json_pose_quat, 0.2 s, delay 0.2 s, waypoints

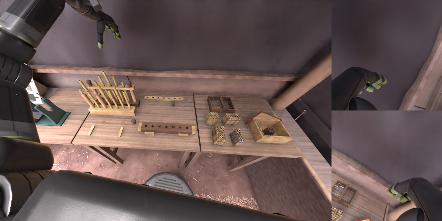R 412 -394 631, 0 0 -100, 100 0 0, 96, tips 15 -12 123, 21 106 124, 4 106 125, -13 107 122, -28 104 102. L 603 381 457, 7 16 -98, -95 32 -2, 96, tips 15 12 123, 21 -106 124, 4 -106 125, -13 -107 122, -28 -104 102. Base. Head 10 52. Camera 67 13 672, 60 11 -79, 17 -98 0
{"right": {"position": [0.412, -0.394, 0.631], "rotation": [0.001, 0.707, 0.707, 0.002], "gripper": 0.096, "thumb": [0.015, -0.012, 0.123], "index": [0.021, 0.106, 0.124], "middle": [0.004, 0.106, 0.125], "ring": [-0.013, 0.107, 0.122], "little": [-0.028, 0.104, 0.102]}, "left": {"position": [0.603, 0.381, 0.457], "rotation": [0.076, -0.580, 0.810, 0.044], "gripper": 0.096, "thumb": [0.015, 0.012, 0.123], "index": [0.021, -0.106, 0.124], "middle": [0.004, -0.106, 0.125], "ring": [-0.013, -0.107, 0.122], "little": [-0.028, -0.104, 0.102]}, "base": [0.000, 0.000, 0.000], "head": [0.175, 0.908]}

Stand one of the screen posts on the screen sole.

{"right": {"position": [0.411, -0.392, 0.631], "rotation": [0.000, 0.707, 0.707, 0.000]}, "left": {"position": [0.570, 0.437, 0.415], "rotation": [0.079, -0.593, 0.800, 0.040]}}
